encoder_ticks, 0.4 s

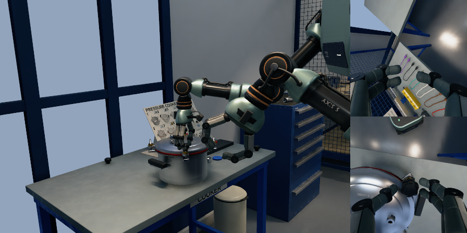R joints 37 -6 62 -5 -99 -68, 606 -187 194, 0 0 -100, 33 94 0, 41, tips 0 -30 145, 12 28 147, -12 29 147. L joints -12 28 141 19 -90 22, 437 282 319, 58 0 -81, -81 0 -58, 25, tips 0 22 130, 12 -20 131, -12 -20 130. Torso joints 943. Base. Camera 368 983 556, 22 -95 -20, -97 -22 -4
2471,1982,2755,1995,921,1276,41,0,-30,145,12,28,147,-12,29,147,1913,2370,3655,2262,1023,2293,25,0,22,130,12,-20,131,-12,-20,130,943,0,0,2048

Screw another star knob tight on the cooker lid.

2478,1983,2746,1998,921,660,41,0,-29,146,12,28,147,-12,28,147,1912,2370,3655,2262,1023,2294,25,0,22,130,12,-21,130,-12,-20,130,943,0,0,2048
